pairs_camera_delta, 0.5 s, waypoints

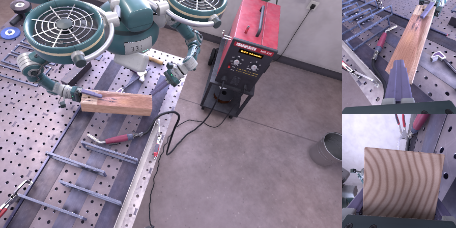R -362 -67 1133, 96 26 12, -24 49 84, 74. L -88 -106 1107, -78 59 21, -48 -78 40, 0. Camera 1071, 11 -50 -86

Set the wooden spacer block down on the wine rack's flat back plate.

R: position x=-3 y=+14 z=+28 rotation rx=-0.3 ry=+2.2 rz=-1.6 grip=-10 | L: position x=-50 y=+26 z=+29 rotation rx=-0.8 ry=+5.2 rz=+8.4 grip=+1
